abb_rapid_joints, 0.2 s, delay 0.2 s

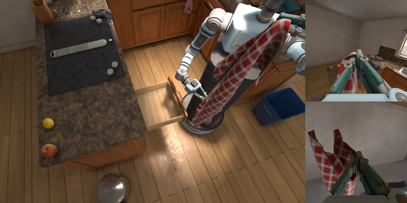R joints -4 16 109 98 -60 -74, 389 -73 1092, 44 90 0, -90 44 0, 2. L joints 111 -2 46 81 -85 165, 457 -32 1679, 15 -99 0, -98 -14 14, 2. Torso joints 472. Camera 923 -159 1970, -39 -20 -90, -45 89 0
T_ROB_R: MoveAbsJ [-3.6,16.2,108.7,98.3,-59.8,-73.7], vmax, fine, tool0;
T_ROB_R: g_MoveTo 1.7;
T_ROB_L: MoveAbsJ [111.0,-1.9,45.8,80.9,-85.4,165.2], vmax, fine, tool0;
T_ROB_L: g_MoveTo 1.8;
Set_torso [471.8];

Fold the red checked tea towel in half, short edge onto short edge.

T_ROB_R: MoveAbsJ [-4.5,15.8,104.2,105.7,-59.9,-82.3], vmax, fine, tool0;
T_ROB_R: g_MoveTo 0.0;
T_ROB_L: MoveAbsJ [110.9,-1.9,45.9,80.9,-85.4,165.3], vmax, fine, tool0;
T_ROB_L: g_MoveTo 0.0;
